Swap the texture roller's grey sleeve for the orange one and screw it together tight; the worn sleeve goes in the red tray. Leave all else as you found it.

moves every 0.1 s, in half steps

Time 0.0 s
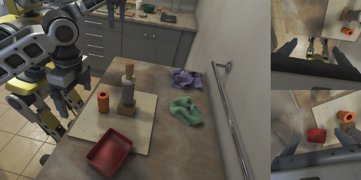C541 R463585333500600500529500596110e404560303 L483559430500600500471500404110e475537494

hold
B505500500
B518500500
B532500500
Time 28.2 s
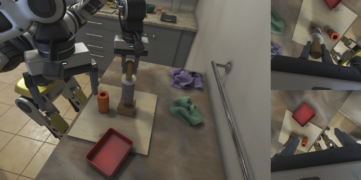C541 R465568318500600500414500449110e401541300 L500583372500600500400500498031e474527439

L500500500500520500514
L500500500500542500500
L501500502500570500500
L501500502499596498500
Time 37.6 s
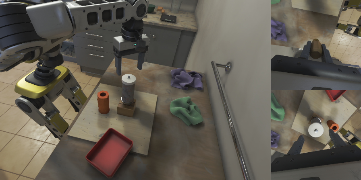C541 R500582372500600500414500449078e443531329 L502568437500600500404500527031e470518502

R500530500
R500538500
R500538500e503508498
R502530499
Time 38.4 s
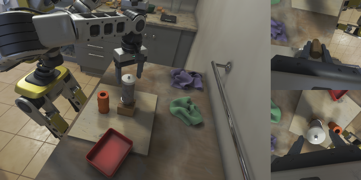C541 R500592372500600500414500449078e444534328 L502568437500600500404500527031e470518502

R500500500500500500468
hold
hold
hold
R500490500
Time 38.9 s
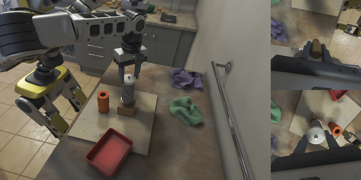C541 R500592372500600500414500449054e444534328 L502568437500600500404500527031e470518502

R498474501
R497460500500500500490
R498452497500502500500
R491458489
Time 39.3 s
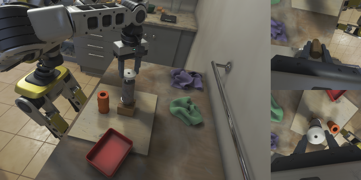C541 R500584372500600500414500449053e442531328 L502568437500600500404500527031e470518502

R481476479500502500500
R470500468500504500500
R461520457500508500500
R459538451500510500500
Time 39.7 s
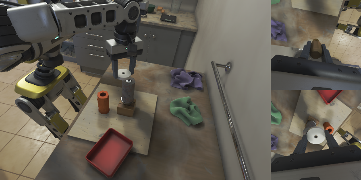C541 R494583365500600500412500452053e436531322 L502568437500600500404500527031e470518502

R459556454501510502500
R461572457500510503500
R464582460498512501500e469528461
R466588463500514500500e472528464
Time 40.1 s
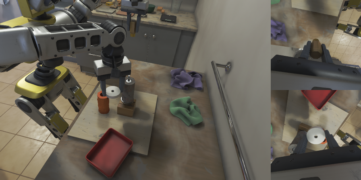C541 R485598355500600500408500460053e428537312 L502568437500600500404500527031e470518502

R469590466500512500500
R474592470500512500500
R479590473500512500500
R484582479500510500500
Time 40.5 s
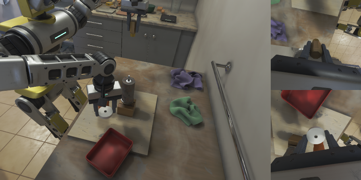C541 R480618348500600500405500469053e425545305 L502568437500600500404500527031e470518502

R487572487500506500500
R491560492500504500500
R496548495
R499536498500502500500
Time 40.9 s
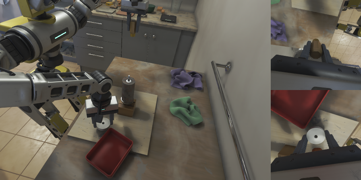C541 R478632346499600500404500472053e426551304 L502568437500600500404500527031e470518502

R498526501e505522496
R498514501e502520496
R500506500
hold
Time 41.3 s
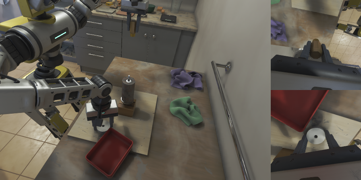C541 R477636347500600500404500473053e426554303 L502568437500600500404500527031e470518502

hold
R500502500500500500531
hold
hold
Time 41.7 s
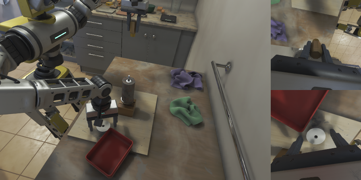C541 R477636347500600500404500473084e426555303 L502568437500600500404500527031e470518502

hold
R500496500
R502480499
R500464500500498500500
R498448504496486498500
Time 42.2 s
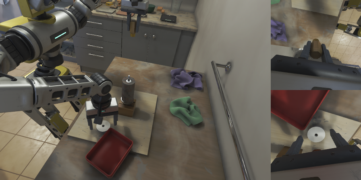C541 R478632346500600500404500472084e425553303 L502568437500600500404500527031e470518502

R496440508492472496500
R495442516490466497500
R494450522490466497500
R497456525492466496500
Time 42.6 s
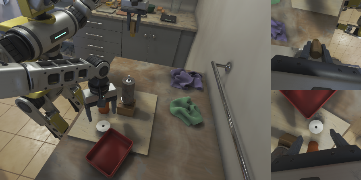C541 R477619350503600494413500451084e424547304 L502568437500600500404500527031e470518502

R498460527492466493500
R497464528492466493500
R498464527492466493500e504474515
R502464526494466495500e504474515
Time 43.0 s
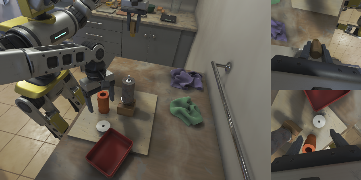C541 R476611356510599490429500430084e425542307 L502568437500600500404500527031e470518502

R506464528495466494500e504478515
R509466528494466492500
R512466526494466492500
R518466524495466491500
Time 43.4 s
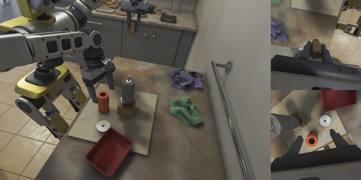C541 R478603362519598489450500413084e426538310 L502568437500600500404500527031e470518502

R521466524495466491500
R526466523497466490500
R531466524498466491500
R537470522498466491500
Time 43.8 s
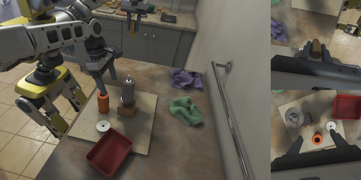C541 R483596366527596492471500404084e428536312 L502568437500600500404500527031e470518502

R543472522498466491500
R546482520500468490500
R545496518500472490500
R537506512499480493500
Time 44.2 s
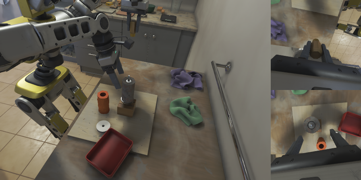C541 R493592371536593499498500400084e431537314 L502568437500600500404500527031e470518502

R525510506499488496500
R511506501500494497500
R503502500
hold
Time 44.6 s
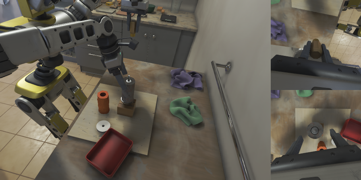C541 R497593372537593501504500400084e433539314 L502568437500600500404500527031e470518502

hold
R508518501
R517536502e514508505
R523546500e518512506
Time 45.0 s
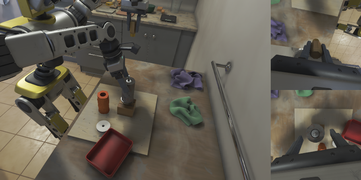C541 R499598372537593501504500400084e435540314 L502568437500600500404500527031e470518502

R524546499
R520538500
R511526501
R506512501
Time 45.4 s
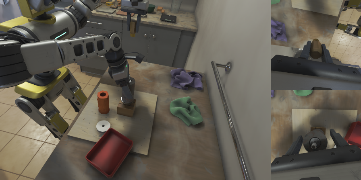C541 R503605372537593501504500400084e438543316 L502568437500600500404500527031e470518502

hold
hold
hold
R500500500500500500460
R500500500500500500460
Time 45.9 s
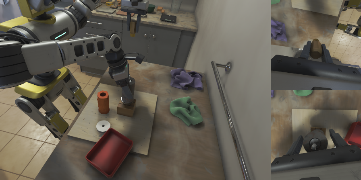C541 R503606372537593501504500400081e438543316 L502568437500600500404500527031e470518502

R500500500500500500476
hold
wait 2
R500500500500500500490
hold
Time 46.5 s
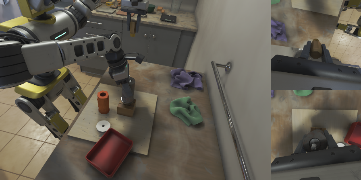C541 R503606372537593501504500400050e438543316 L502568437500600500404500527031e470518502

hold
hold
R500492500
R500480500
R500462500
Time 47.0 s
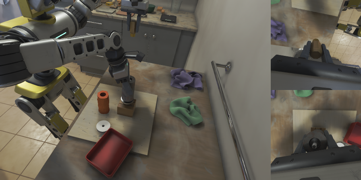C541 R503603372537593501504500400050e438543316 L502568437500600500404500527031e470518502

R500446500
R500428500
R500414500
R501410502e487464513
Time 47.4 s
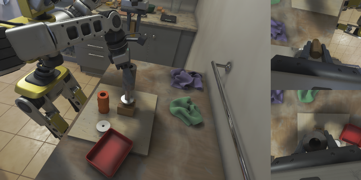C541 R503589372537593501504500400050e436538317 L502568437500600500404500527031e470518502

R501412502e487464515
R498426501e490472513
R499448498
R499468498
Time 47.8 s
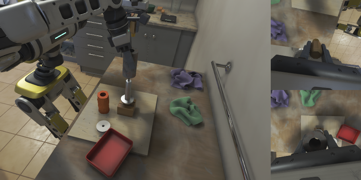C541 R503572372537593501504500400050e434532319 L502568437500600500404500527031e470518502

R500486500
hold
hold
hold
R496498482500502500500
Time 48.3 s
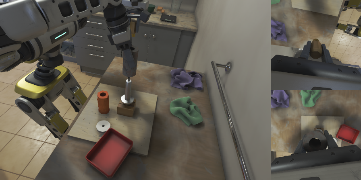C541 R503571372537593501504500400050e433531320 L502568437500600500404500527031e470518502

R492498463500504500500
R487500441500510500500
R482506425500514500500
R481512421500516500500
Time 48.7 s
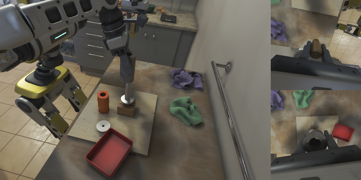C541 R501572360538593499497500400050e427534313 L502568437500600500404500527031e470518502

R482516425500516500500
R483526429500516500500e461518469
R482538428498518501500
R482546428500520500500
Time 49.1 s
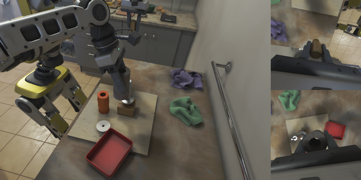C541 R497578344537593494484500401050e419539306 L502568437500600500404500527031e470518502

R482556428500522500500
R482566431500524500500
R483572432500522500500
R485576435500522500500
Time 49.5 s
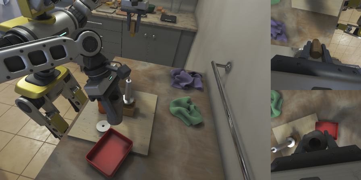C541 R493590331536593489470500405050e411548299 L502568437500600500404500527031e470518502

R485576441500520500500
R487572454500516500500e481526489
R489564470500512500500
R495546484500508500500
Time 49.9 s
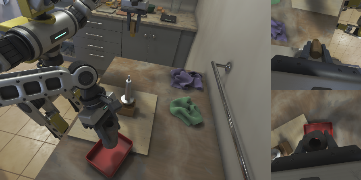C541 R490608318534593484456500410050e406554296 L502568437500600500404500527031e470518502

R498530494
R499516498
hold
hold
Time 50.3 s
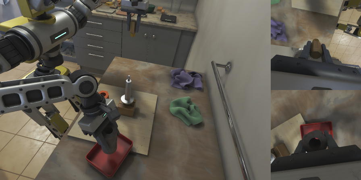C541 R490613317534593483455500411050e406556296 L502568437500600500404500527031e470518502

hold
hold
R501514502
R501532502500502500500
R501540502
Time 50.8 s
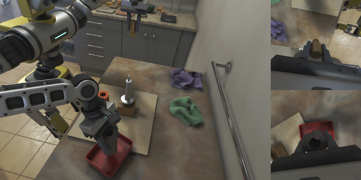C541 R490617318533593483454500411050e407557296 L502568437500600500404500527031e470518502

R502536499
R500528500
R500518500
R498508501
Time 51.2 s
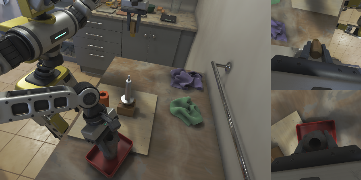C541 R490623317533593483454500411050e408559296 L502568437500600500404500527031e470518502

R499502498
hold
hold
hold
R500502500
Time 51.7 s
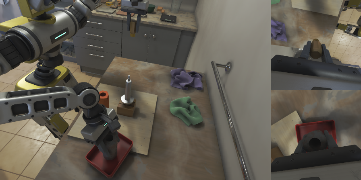C541 R490623317533593483454500411050e408559296 L502568437500600500404500527031e470518502

R500508500
R500510500
R500500500
hold
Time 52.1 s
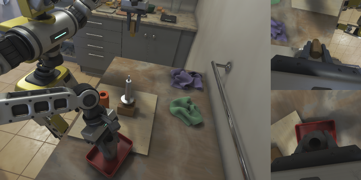C541 R490624317533593483454500411050e408559296 L502568437500600500404500527031e470518502

hold
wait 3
R498500501500500500535
hold
hold
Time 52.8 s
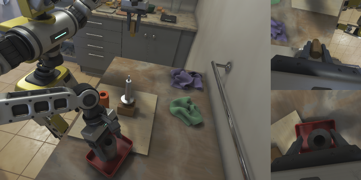C541 R490624317533593483454500411085e408559296 L502568437500600500404500527031e470518502

hold
hold
R497488502
R489470506
R482452509498498501500
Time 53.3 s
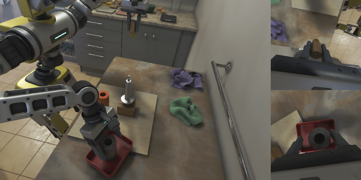C541 R489621318533593483454500411085e407559295 L502568437500600500404500527031e470518502

R478440514498494501500
R476440524500490500500
R474448535500488500500
R473460546500486500500
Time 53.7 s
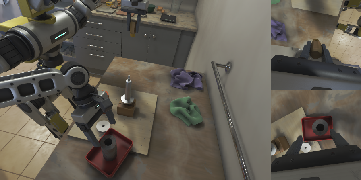C541 R484609322534593484459500409085e402556295 L502568437500600500404500527031e470518502

R474468558501484502500
R476474570501480502500e506478505
R474480581500476500500e515474509
R474486594500474500500
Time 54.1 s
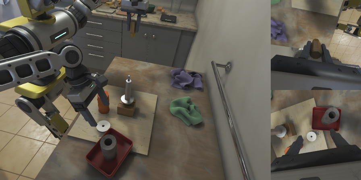C541 R478602338536593490474500403085e404552296 L502568437500600500404500527031e470518502

R473494602500470500500
R477500601500472500500
R480506594501476502500
R486512579501480502500e551472526
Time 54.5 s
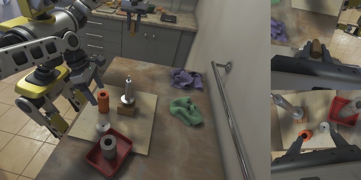C541 R473602360537593497494499400085e414547300 L502568437500600500404500527031e470518502

R494518563503486500500
R501520540502490499500
R506520521500494500500
R505516509500496500500
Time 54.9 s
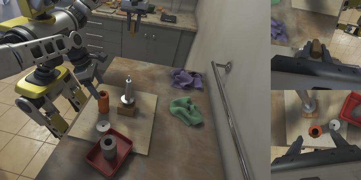C541 R472605369538593500502500400085e422544305 L502568437500600500404500527031e470518502

hold
hold
R503514498
R509532498
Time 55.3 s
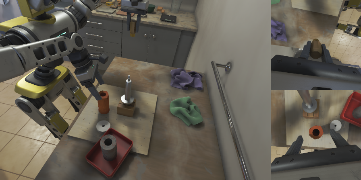C541 R473608370538593501504500400085e423545305 L502568437500600500404500527031e470518502

R513550500
R516558501
R516554501e522520506
R513544500
